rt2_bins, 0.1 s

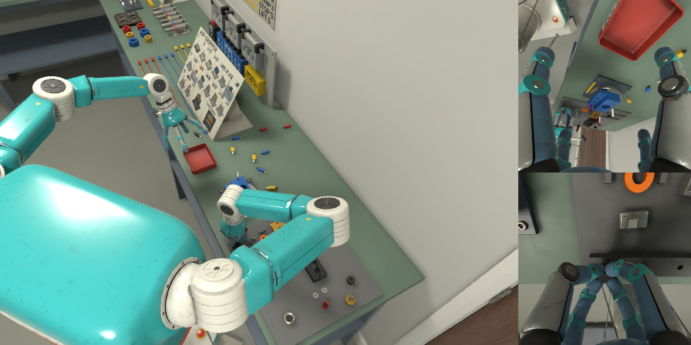R 350 -149 35, 0 0 -100, -100 -9 0, 8, tips 0 -10 123, 10 0 123, 0 11 123, -12 0 123. L 567 137 168, -8 -44 -90, 81 49 -32, 126, tips 0 73 123, 73 0 123, 0 -73 123, -73 0 123. Base. Camera -145 -409 1057, 59 22 -77, 39 -92 3

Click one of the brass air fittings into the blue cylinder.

0 128 128 131 128 128 128 255 128 128 128 128 128 128 128 128 128 128 128 128 128 128 128 128 128 128 0 128 128 128 128 128 128 128 128 128 128 128 128 128 128 128
